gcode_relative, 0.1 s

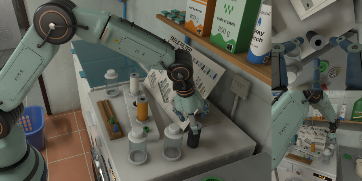R 581 -171 124, 34 3 -94, 55 -82 17, 68, tips 0 -42 147, 36 21 147, -36 21 147. Base. Camera 169 -694 659, 29 79 -54, 94 -35 0

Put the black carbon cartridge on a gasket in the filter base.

G91 G1 X3.0 Y0.9 Z-9.5 A0.0 B0.0 C0.0 S68.3
